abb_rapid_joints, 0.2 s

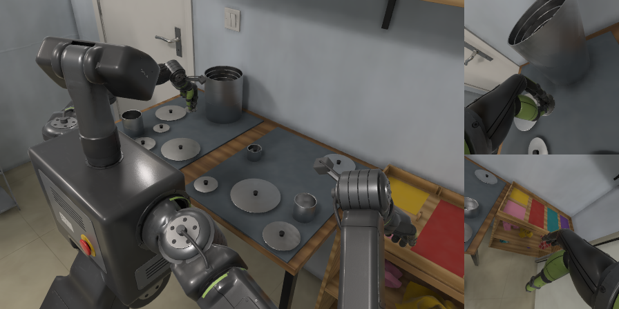R joints 115 104 -79 132 -97 93 -138, 311 -427 1071, 0 0 -100, 96 -29 0, 96, tips 15 -12 123, 21 106 124, 4 106 125, -13 107 122, -28 104 102. L joints 85 50 -90 55 67 -54 38, 652 482 899, 0 0 -100, -90 -44 -1, 5, tips 15 -37 124, 24 -54 125, 6 -60 125, -10 -42 57, -21 -41 52. Torso joints 379. Base. Camera -213 -526 1611, 60 54 -59, 68 -74 2
T_ROB_R: MoveAbsJ [114.6,104.3,-78.9,132.2,-96.7,93.1,-138.1], vmax, fine, tool0;
T_ROB_R: g_MoveTo 96.0;
T_ROB_R: Set_thumb [15.0,-12.0,123.1];
T_ROB_R: Set_index [21.1,105.6,124.2];
T_ROB_R: Set_middle [4.0,106.2,125.3];
T_ROB_R: Set_ring [-12.5,106.7,121.6];
T_ROB_R: Set_little [-28.1,104.4,102.2];
T_ROB_L: MoveAbsJ [85.3,50.3,-90.1,54.6,67.4,-53.9,38.5], vmax, fine, tool0;
T_ROB_L: g_MoveTo 5.4;
T_ROB_L: Set_thumb [15.0,-36.6,124.4];
T_ROB_L: Set_index [24.4,-54.2,125.2];
T_ROB_L: Set_middle [5.7,-59.8,125.5];
T_ROB_L: Set_ring [-10.1,-41.8,56.9];
T_ROB_L: Set_little [-21.4,-40.7,51.7];
Set_torso [379.3];
Set_base [0.0,0.0,0.0];

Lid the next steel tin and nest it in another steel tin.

T_ROB_L: MoveAbsJ [86.9,51.7,-89.1,63.6,66.7,-56.9,38.7], vmax, fine, tool0;
T_ROB_L: g_MoveTo 0.0;
T_ROB_L: Set_thumb [15.5,-53.6,118.4];
T_ROB_L: Set_index [22.3,-47.4,122.2];
T_ROB_L: Set_middle [5.5,-50.9,121.6];
T_ROB_L: Set_ring [-10.0,-42.7,55.9];
T_ROB_L: Set_little [-21.0,-40.7,51.6];
